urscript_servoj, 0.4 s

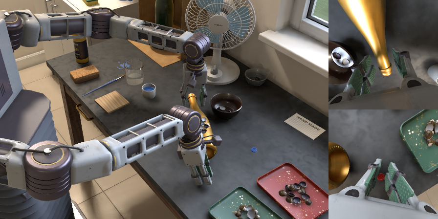R joints 84 6 -95 57 -106 72 -125, 737 24 25, 29 -1 -96, -1 -100 0, 21. L joints 70 49 -67 75 75 -94 -51, 666 372 51, -1 0 -100, -97 -26 1, 55. Torso joints 230. Camera 751 -823 984, -12 76 -64, 99 16 0
servoj([1.4692, 0.1126, -1.6603, 0.9992, -1.8520, 1.2518, -2.1788]) # right
rq_move(207) # right
servoj([1.2205, 0.8505, -1.1743, 1.3155, 1.3141, -1.6363, -0.8979]) # left
rq_move(129) # left
set_torso([0.230])

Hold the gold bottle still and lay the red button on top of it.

servoj([1.4677, 0.1156, -1.6610, 1.0042, -1.8564, 1.2442, -2.1740]) # right
rq_move(223) # right
servoj([1.2210, 0.8497, -1.1743, 1.3134, 1.3140, -1.6365, -0.8992]) # left
rq_move(192) # left
